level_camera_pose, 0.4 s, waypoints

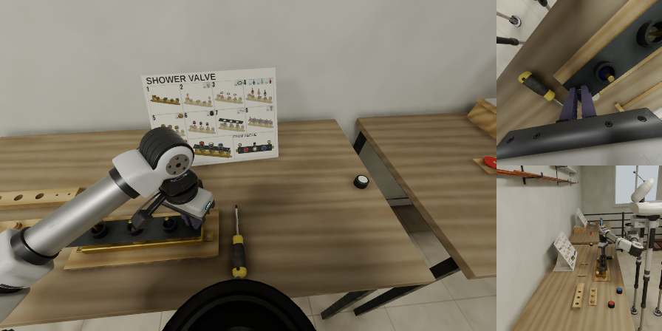R -129 457 248, -1 100 1, -91 -1 41, 9. Base. Head -6 47. Camera 557, 0 73 68, 100 0 0
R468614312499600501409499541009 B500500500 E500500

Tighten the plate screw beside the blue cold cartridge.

R468614312499600501408499540024
